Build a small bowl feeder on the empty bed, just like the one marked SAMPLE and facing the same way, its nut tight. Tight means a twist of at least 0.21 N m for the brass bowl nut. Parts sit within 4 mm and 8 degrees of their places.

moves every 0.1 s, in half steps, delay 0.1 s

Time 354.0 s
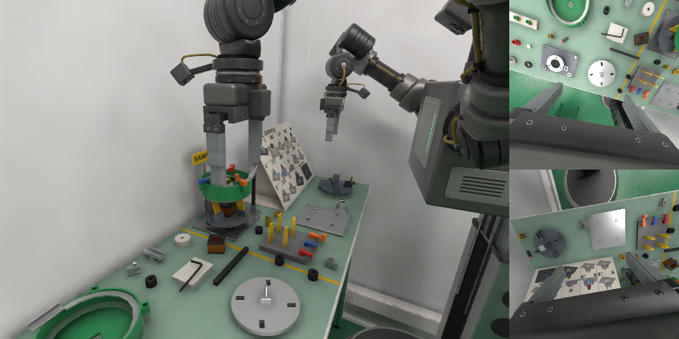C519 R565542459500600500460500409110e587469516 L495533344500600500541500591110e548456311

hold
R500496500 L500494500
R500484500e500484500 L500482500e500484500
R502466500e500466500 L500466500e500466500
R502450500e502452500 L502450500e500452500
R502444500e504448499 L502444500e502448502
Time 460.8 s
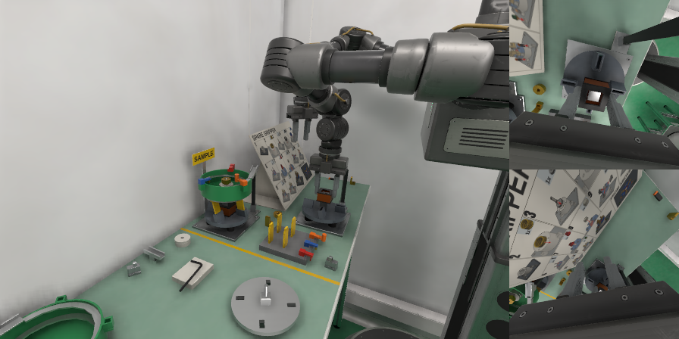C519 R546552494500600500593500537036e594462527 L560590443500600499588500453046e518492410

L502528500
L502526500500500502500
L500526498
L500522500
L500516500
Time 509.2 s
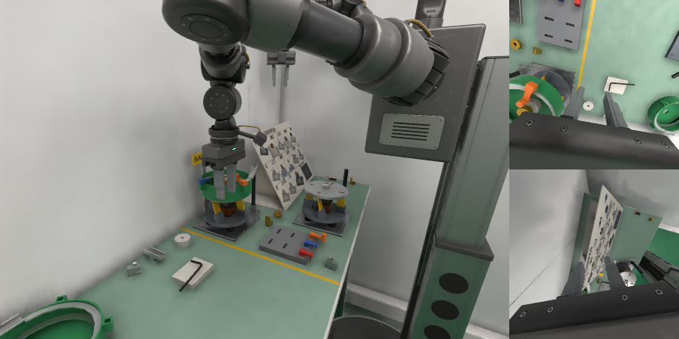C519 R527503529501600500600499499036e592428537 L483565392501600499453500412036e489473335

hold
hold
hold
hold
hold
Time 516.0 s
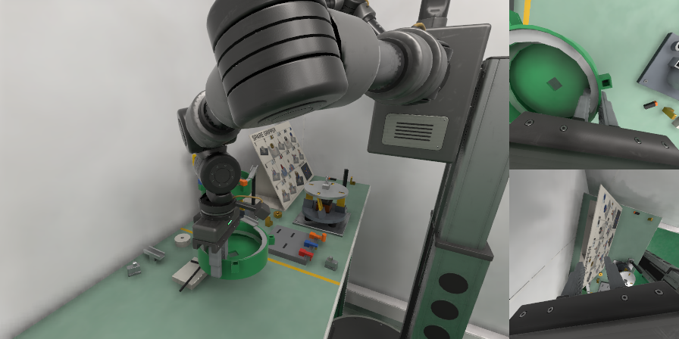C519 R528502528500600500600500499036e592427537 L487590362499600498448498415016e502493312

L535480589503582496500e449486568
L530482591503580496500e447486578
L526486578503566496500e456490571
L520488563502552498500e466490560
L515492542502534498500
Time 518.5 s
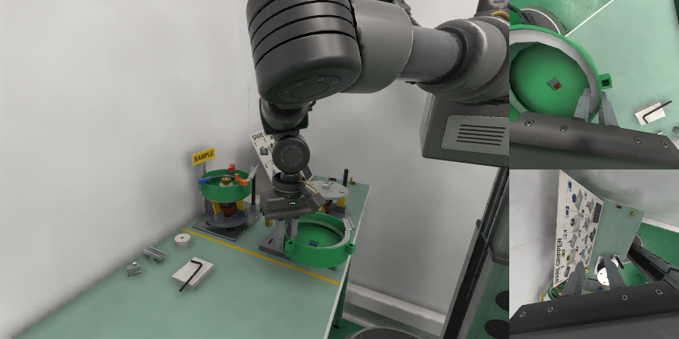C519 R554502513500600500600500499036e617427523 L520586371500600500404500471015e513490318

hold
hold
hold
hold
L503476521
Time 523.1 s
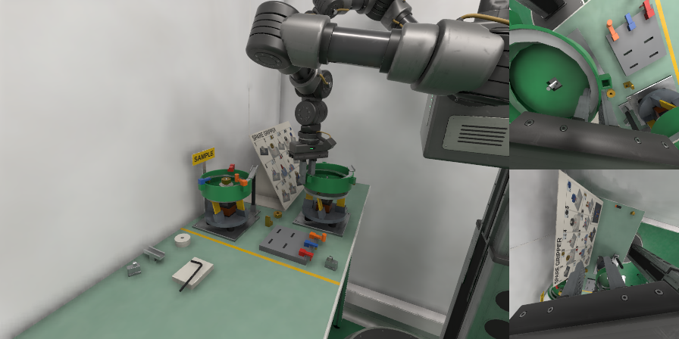C519 R554502514500600500600500499036e617427523 L543575439501600500404501472015e511478395

hold
L498500498
L501498496
L503498496
L504498499
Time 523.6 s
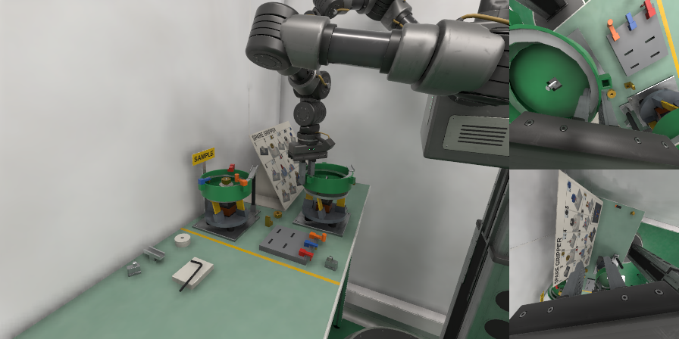C519 R554502514500600500600500499036e617427523 L543575438502600500404502472015e510478394

L506498501
L506500503
L503498504
L501498504500500498500
hold
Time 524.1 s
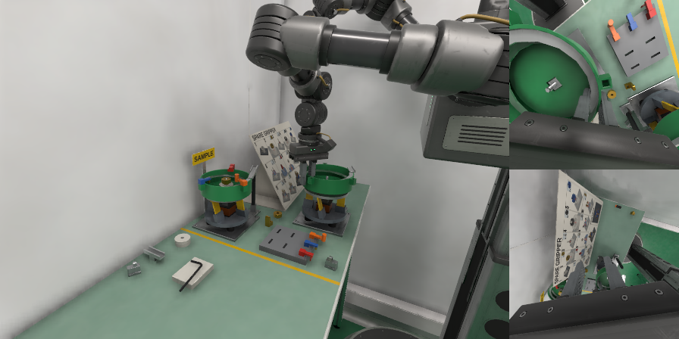C519 R554502514500600500600500499036e617427523 L543576439502600500404502472015e511479395

L500498502
L500500500
L500504498
L500506498
L500504498
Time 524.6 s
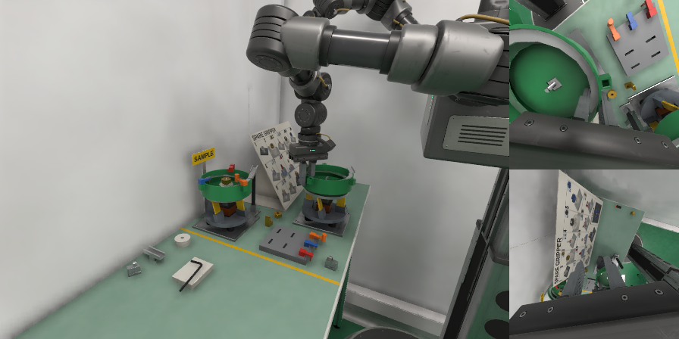C519 R554502514500600500600500499036e617427523 L543577439502600500404502472015e510480395

hold
hold
hold
L500504500
L500510500
L500510500
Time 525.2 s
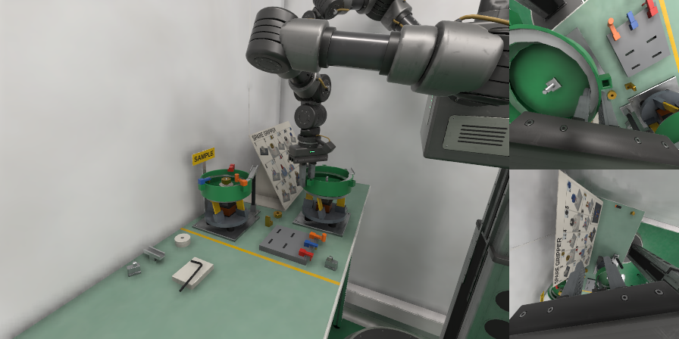C519 R554502514500600500600500499036e617427523 L543578439502600500404502472015e510481395

L500506500
hold
hold
hold
L502508500500500500540
L502508500500500500540
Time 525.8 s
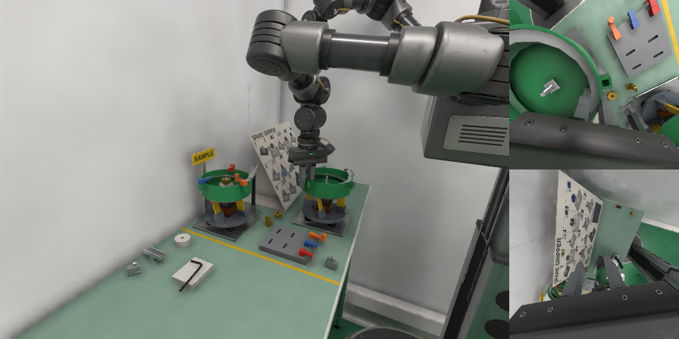C519 R554502514500600500600500499036e617427523 L543579439501600500404501472015e510481395

L502508498500500500540
L500502500500500498534
hold
L500498500500500500500
L500484498
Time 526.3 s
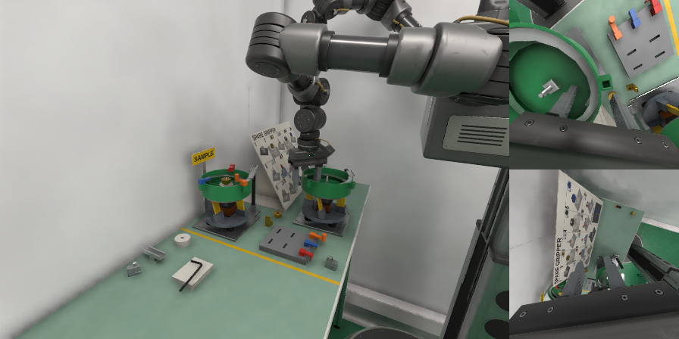C519 R554502514500600500600500499036e617427523 L543580439502600500404502472062e510482395

L500460498
L495440489
L488432472502498502500
L471436444506496503500
L457446416507494505500
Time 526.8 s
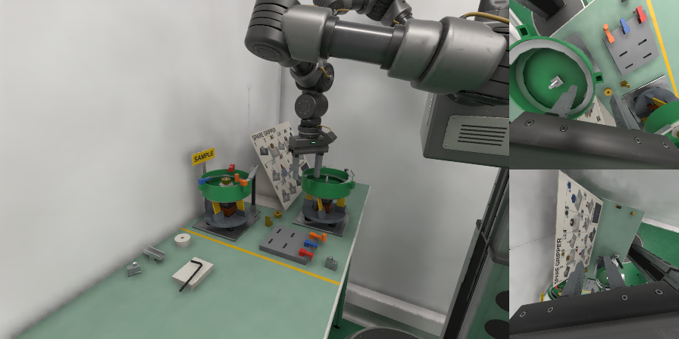C519 R554502514500600500600500499036e617427523 L540567434500600502404501471062e509472387

L441460395509492505500e477466356
L434474386511492506500
L428488390513492508500
L423500393513492508500
L412502406515490508500
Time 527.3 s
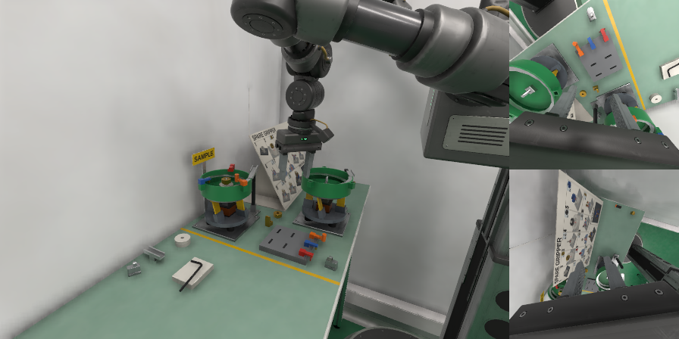C519 R554502514500600500600500499036e617427523 L522561405493599513407499464062e506470347

L402500416515490508500e531530341
L388496433515490508500
L375496453517490508500
L367498480517488508500
L364498506517488508500
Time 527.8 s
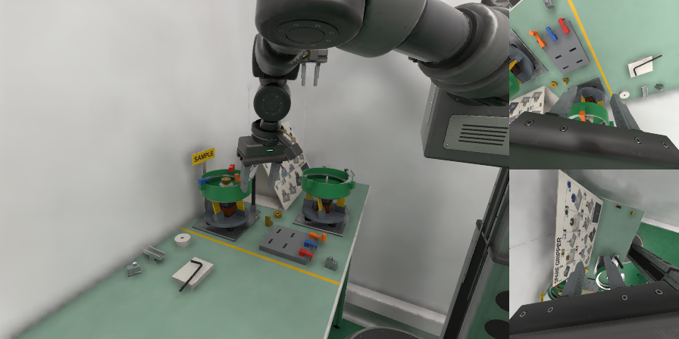C519 R554502513500600500600500499036e617427523 L497561392486596525410498457062e514479317

L365498527515490508500e492510513
L371502541515492508500e484504532
L383522547513492508500e475518549
L397556547511494506500e473538553
L418590544509494505500e472552561
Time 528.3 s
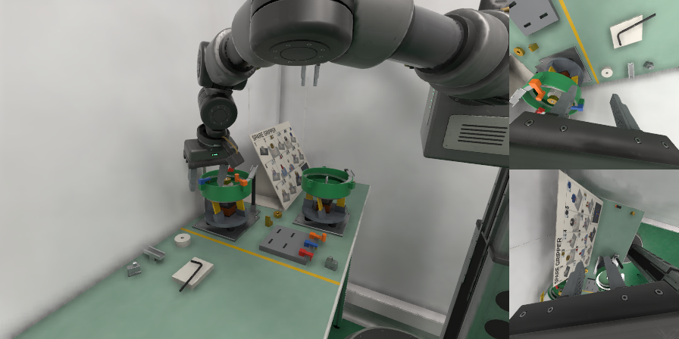C519 R554502514500600500600500499036e617427523 L464568400479591535413499450062e510483324

L432610539509496505500
L445616535508496503500
L456614528506498503500
L467596524506498503500
L478574517
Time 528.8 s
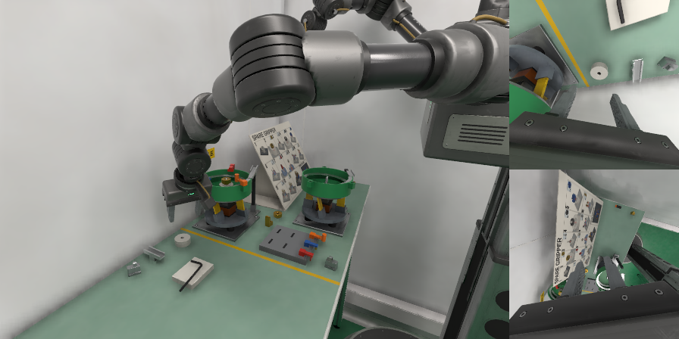C519 R554502514500600500600500499036e617427523 L452593406476589539415500448062e506499338

L488550515504498503500
L494534513
L497518508
hold
hold
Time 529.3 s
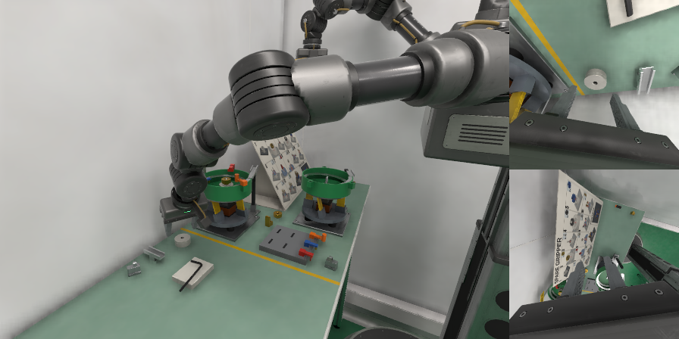C519 R554502514500600500600500499036e617427523 L450599408475588540415500447062e505505342

hold
L502500502
hold
L502500502
L502500502
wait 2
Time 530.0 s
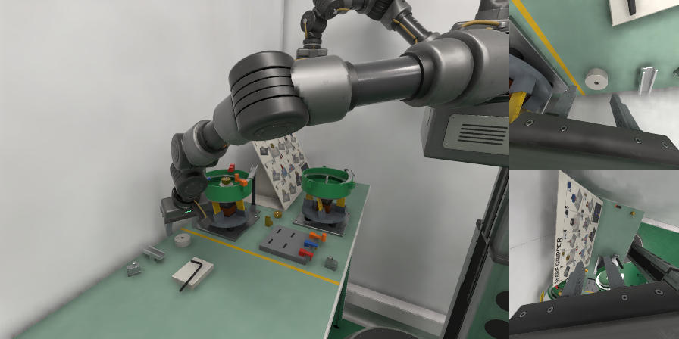C519 R554502514500600500600500499036e617427523 L450600408475588540415500447062e505505342

hold
Re501506494 L500516498
L498532498
L501540496
L500532500
L502524498
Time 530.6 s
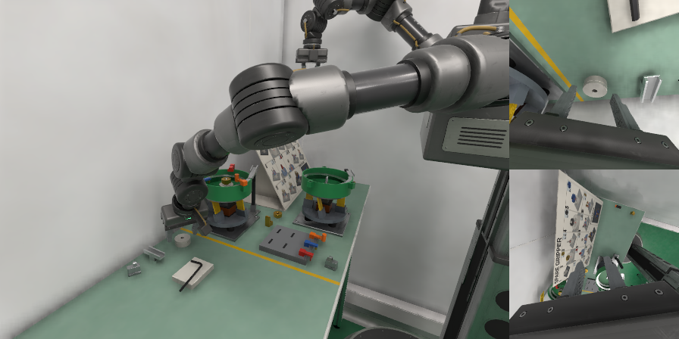C519 R554502514500600500600500499036e617428522 L450606408475588540415500447062e506510344

L502514500
L502506500
hold
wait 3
L498500500
L498498498
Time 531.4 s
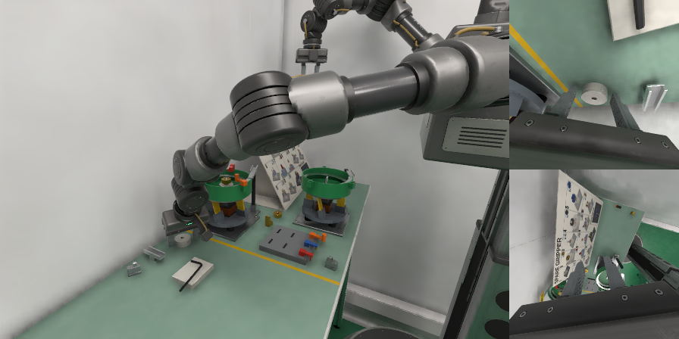C519 R554502514500600500600500499036e617428522 L450608408475588540415500447062e506511344

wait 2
L500500500
hold
L500500500500500500460
L500500500500500500460
L500500500500500500460
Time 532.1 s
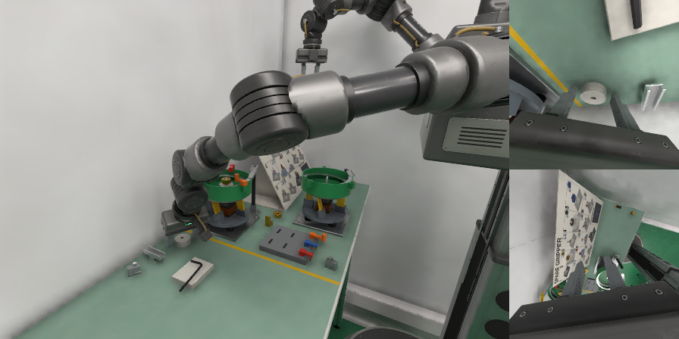C519 R554502514500600500600500499036e617428522 L450608407475588540415500447044e506511344

L502500500500500500460
L502500500500500500490
L500500500500500500490
L500496500500500500490
L502474500
L506444499500502500500
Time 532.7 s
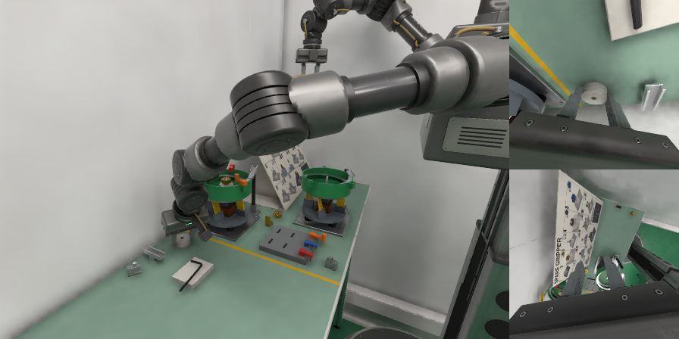C519 R554502514500600500600500499036e617428522 L450607407475588540415500447042e506510344

L517412496498504500500
L527390495498508500500
L533380496496510497500
L535378497496512497500
L539380497494514497500
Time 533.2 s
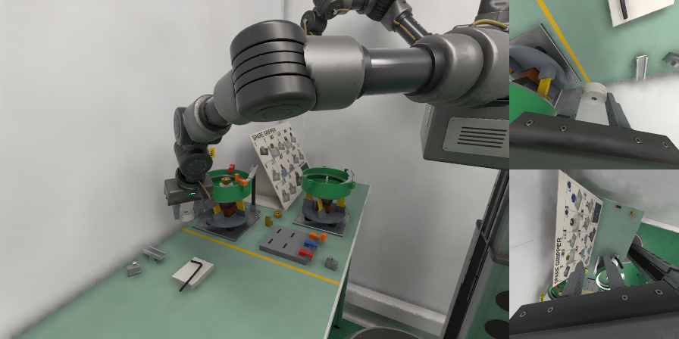C519 R554502513500600500600500499036e617428522 L456581407478589540412499453042e507494334

L543378498494516499500e512422473
L551376497494518499500
L563384498494522497500
L587416497492532497500
L611448501488542496500
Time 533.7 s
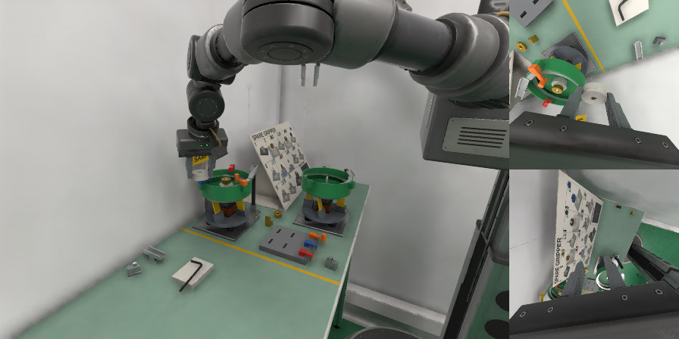C519 R554502514500600500600500499036e617428522 L473552406486591538404497473042e510478326

L626478505488548496500
L634490512490550497500
L637498518493552495500e501482506
L636498524495552495500e497480520
L635502532497554494500e492484533
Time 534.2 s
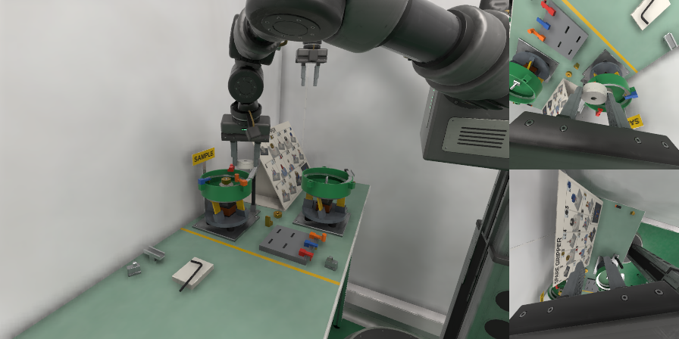C519 R554502513500600500600500499036e617428522 L505550410504594534401498515042e512473326

L632504540499554494500e486492545
L629504549501554492500e483490564
L627500559503554492500
L621498564505552493500
L614500566505552493500
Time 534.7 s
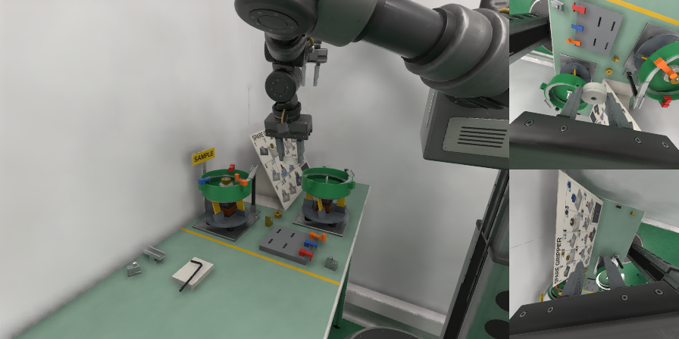C519 R554502514500600500600500499036e617428522 L533550422521593530415502553042e508470342

L608512571507550493500
L601528574509546491500e490522610
L588546570509540491500
L571558558509532493500
L553554543509524495500
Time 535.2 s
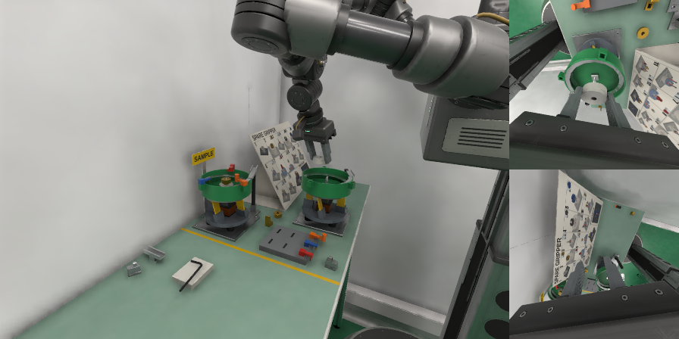C519 R554502514500600500600500499036e617428522 L555558439537590525440502580042e505477368

L537540529506516497500
L522526517504510499500
L513516510
L505508505502502500500
hold
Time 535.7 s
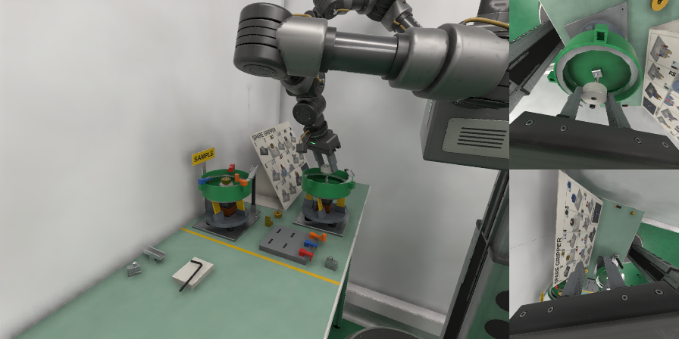C519 R554502514500600500600500499036e617428522 L561565444540588525447500585042e505483375

L500500500
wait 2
L500510500498500500500
L498520500
L498524500
L500522500
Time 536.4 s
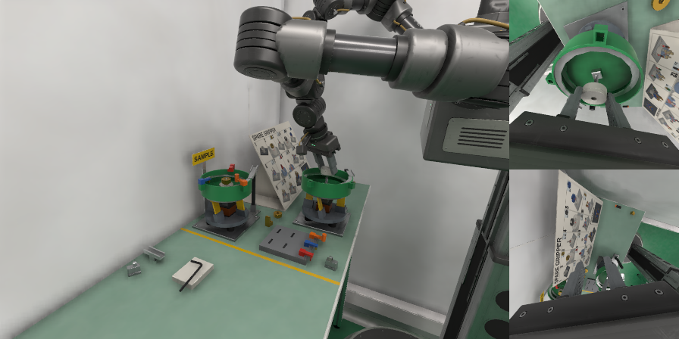C519 R554502514500600500600500499036e617428522 L561568444540588524447500585042e505486376

L500518498
L500514498
hold
hold
hold
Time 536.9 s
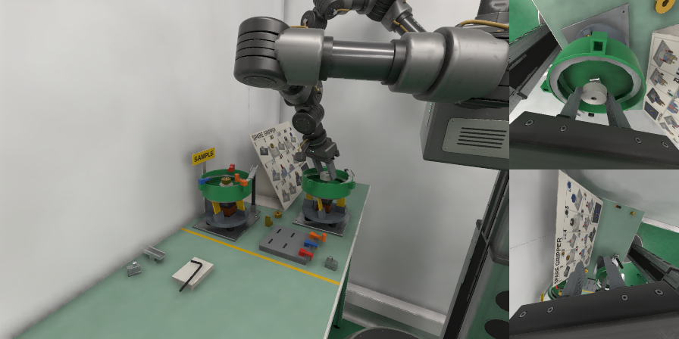C519 R554502514500600500600500499036e617428522 L561571444540588525447500585042e504488376

L500512500
L500524500
L500532500
L500530500
L500526500
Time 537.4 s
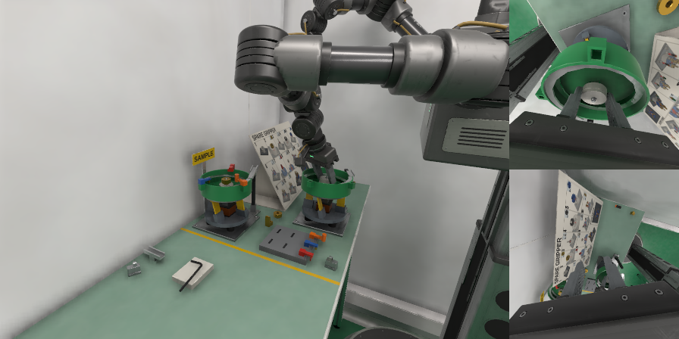C519 R554502514500600500600500499036e617428522 L561577444540588524447501585042e504492376

L500520500e499510504
Le499498504
hold
hold
hold
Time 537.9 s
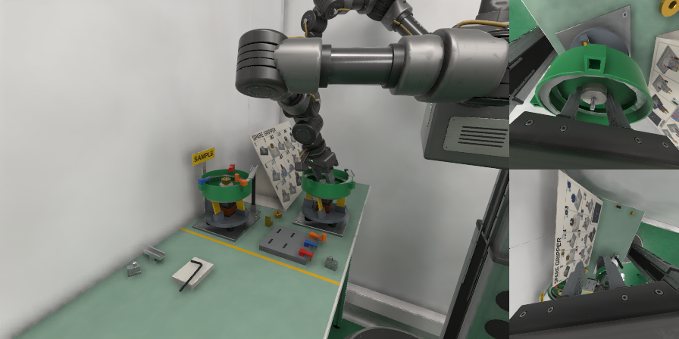C519 R554502514500600500600500499036e617428522 L561578444540588525447500585042e504493377

hold
L500506498500500500515
L500506498500500500513
hold
hold
hold
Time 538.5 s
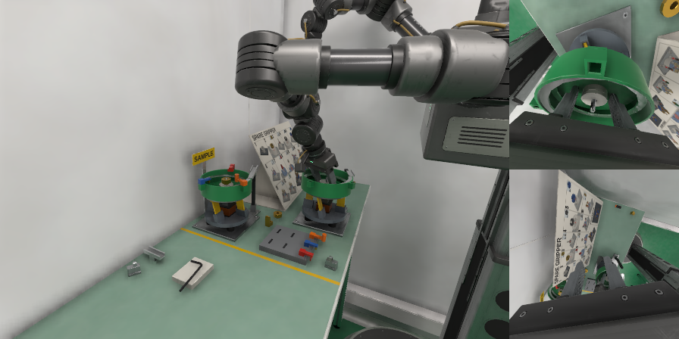C519 R554502514500600500600500499036e617428522 L561579444540588525447500585055e504493377

hold
L500486500
L501460496
L495428489498500502500
L488402480497500504500
L484386472495500505500
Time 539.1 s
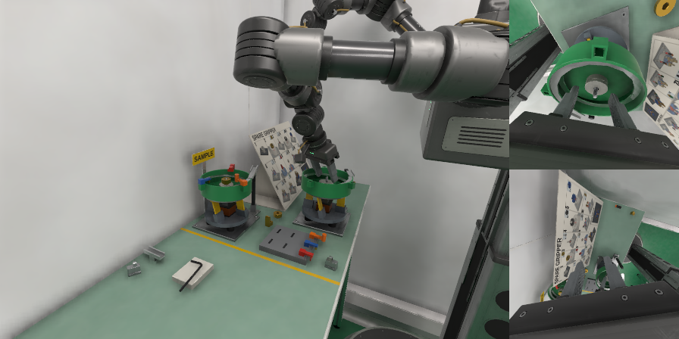C519 R554502514500600500600500499036e617428522 L559564441539589524447500585055e504484374

L480382465495500505500
L470386456491496509500e519396446
L455398446486490514500
L441420440478470517500
L429452442470446516500
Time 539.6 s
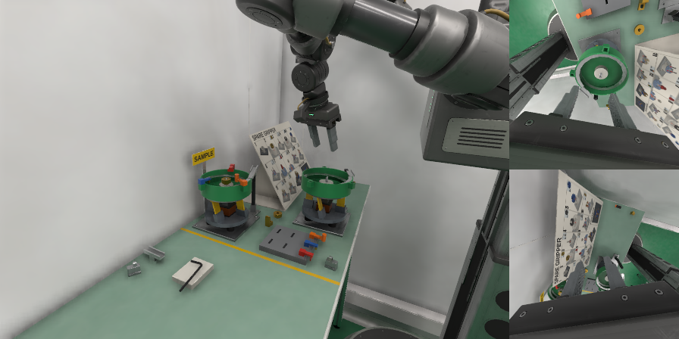C519 R554502514500600500600500499036e617428522 L550541430528594518440503580055e509460360

L429480454466424512500
L433490471469412508500e513470496
L445494489473408505500e511474508
L454494500477408503500
L461496505480408501500
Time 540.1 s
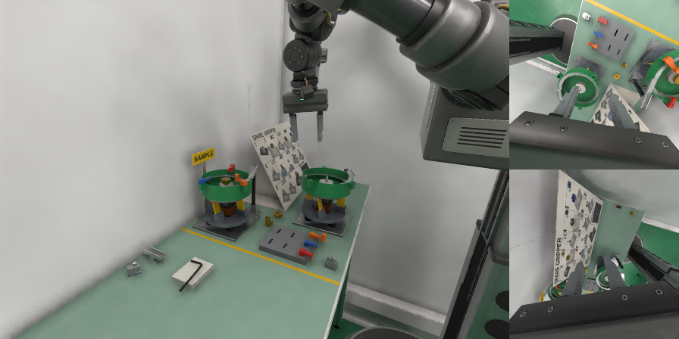C519 R554502514500600500600500499036e617428522 L535537424513599508401512510055e512453359

L466496510484406502500
L470502510486408502500
L472504512488406502500e501498522
L476508515488406500500e501500524
L478512517490406501500e499506526
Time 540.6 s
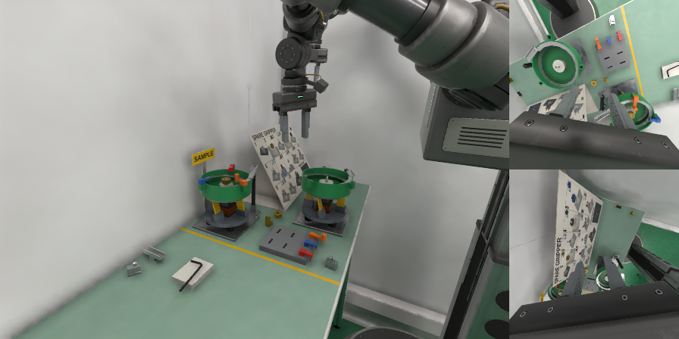C519 R554502514500600500600500499036e617428522 L528537426508600505420509441055e512453364

L482520518490406501500e496514528
L483526518492406503500
L483532520494406503500e500510532
L483536520494406501500e502506533
L485542520496406501500e498518534
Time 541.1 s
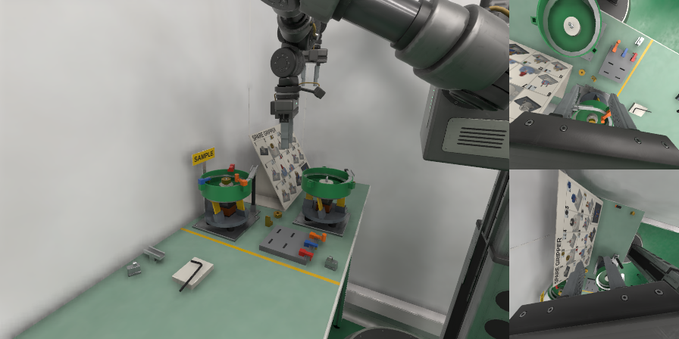C519 R554502514500600500600500499036e617428522 L524544431504600502486503401055e512455371

L491552521496404501500e491536535
L493562521496406501500
L493572521496406501500
L495584524498406502500
L499598526498406502500
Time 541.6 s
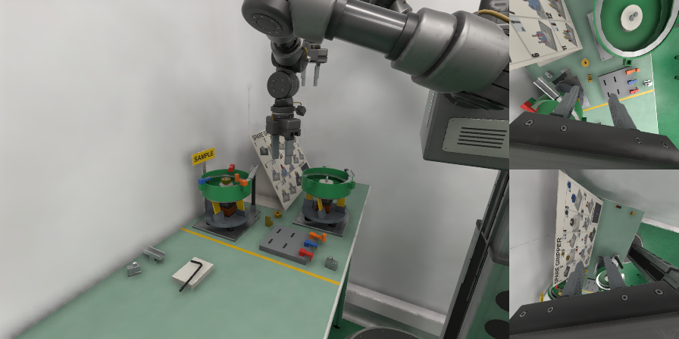C519 R554502514500600500600500499036e617428522 L521563437502600501568499427055e509468380

L502614529498408502500e493586550
L502620529498416502500
L504618529500426502500
L505612525500436502500
L503594521500446502500
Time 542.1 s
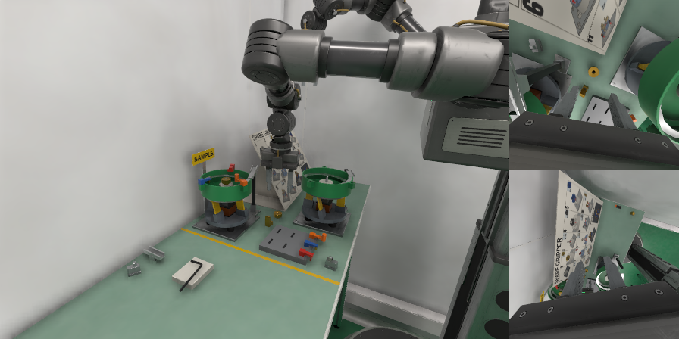C519 R554502514500600500600500499036e617428522 L522588443501600499598499479055e508491391

L504572515500460500500
L503550510502472500500
L501532506502482500500
L499516504500490502500
L500506502500496502500
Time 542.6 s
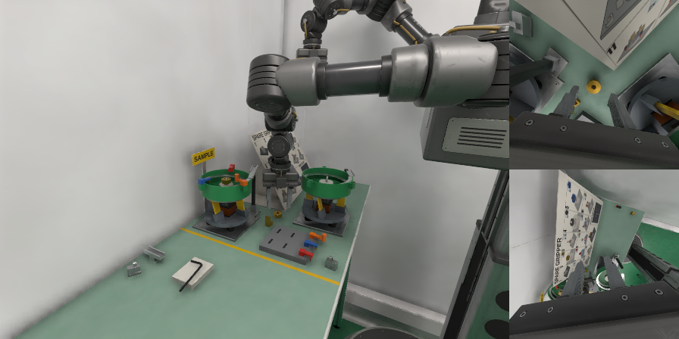C519 R554502514500600500600500499036e617428522 L522601446500600499600500503055e510501394

hold
hold
hold
L498516502500500500493
L495532505
L497538504
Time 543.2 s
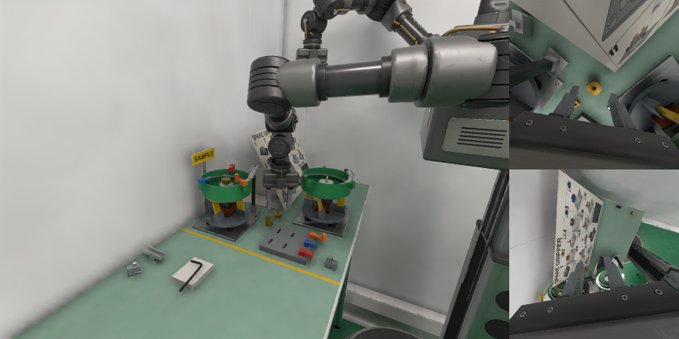C519 R554502514500600500600500499036e617428522 L522603446500600499600500503051e510504395

L499532504502500500500
L500522500
L500516500
L500506500
hold
